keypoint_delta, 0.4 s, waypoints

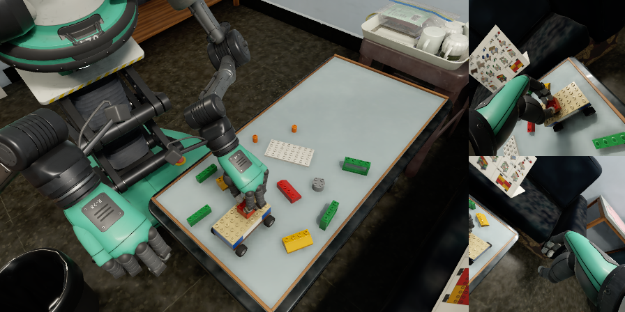R -168 441 201, 0 100 0, 77 0 -63, 29, tips 15 25 124, 24 69 125, 6 69 125, -10 40 66, -22 39 60. L -27 595 377, 0 100 0, -71 0 70, 14, tips 15 -31 124, 24 -60 126, 6 -60 125, -10 -40 66, -21 -39 59. Camera 699, -6 76 65, 100 8 0

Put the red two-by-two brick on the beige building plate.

R500501500497499503504499497t500500500m500500500r500500499l500500500 L500512500504499496493500507t499494500i500499499m500506500r500500500l500500500
